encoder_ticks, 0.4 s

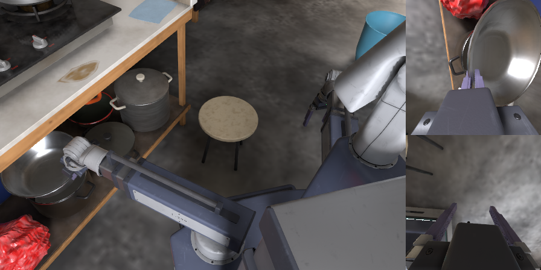R joints 28 15 74 0 -90 -28, 481 -399 210, 0 0 -100, 0 -100 0, 80. L joints 49 23 30 0 -64 90, 413 590 233, 28 33 -90, 59 68 43, 7. Torso joints 124. Camera -231 319 1155, 61 -19 -77, -24 -97 4
2366,15,74,2048,1024,1730,80,2606,23,30,2046,1315,3076,7,124

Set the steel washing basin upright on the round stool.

2367,15,73,2048,1024,1730,80,2607,19,26,2049,1325,3055,0,124
